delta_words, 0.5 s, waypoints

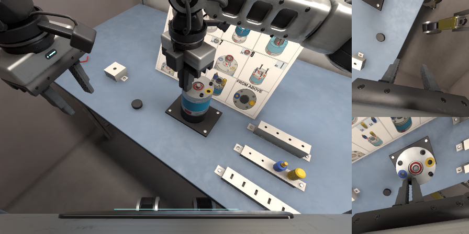R 25 296 291, 2 100 1, 68 -1 -74, 8. L -199 245 204, 0 100 0, -36 0 -93, 50. Base. Head 0 57. Camera 440, 0 84 54, 100 0 0

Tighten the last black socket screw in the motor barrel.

R right 0 cw 20 close 3 L right 0 B500500500 E500500
